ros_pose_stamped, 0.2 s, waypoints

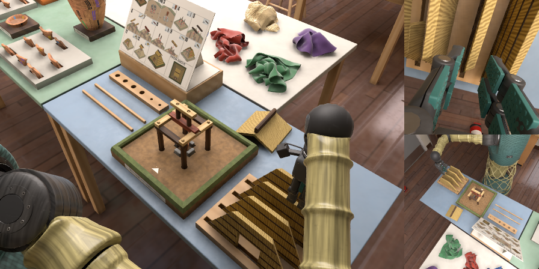R 342 -705 184, 0 0 -100, 86 -50 0, 30. Base. Camera -172 -583 877, 68 16 -72, 24 -97 0
pose: {position: {x: 0.3419, y: -0.7049, z: 0.1843}, orientation: {x: -0.867, y: -0.498, z: 0.001, w: 0.002}}
gripper: {position: 0.0297}
base: {forward: 0.0000, left: 0.0000, turn_left: 0.000}

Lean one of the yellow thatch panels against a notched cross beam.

pose: {position: {x: 0.3432, y: -0.7030, z: 0.1686}, orientation: {x: -0.867, y: -0.498, z: 0.002, w: -0.001}}
